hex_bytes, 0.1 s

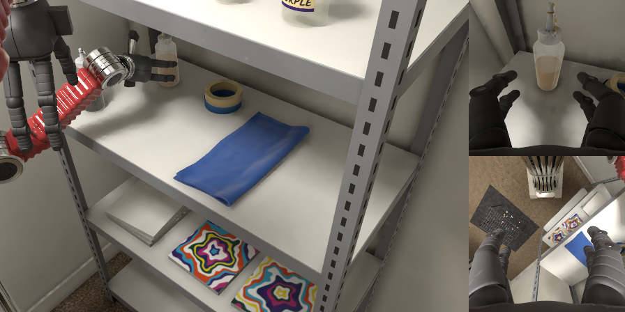R -246 347 495, 0 100 0, -14 0 99, 126, tips 18 -74 147, 18 74 147, -18 74 147, -18 -74 147. L -222 633 1096, 32 46 83, 93 0 -36, 96, tips 19 56 146, 18 -56 147, -18 -56 147, -18 56 147. Camera 1669, 0 66 75, 100 0 0

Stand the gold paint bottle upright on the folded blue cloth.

80080080080080080000080080080080080080080080080080080080080980C85A8008008003CA800800800800800800800800800800800800
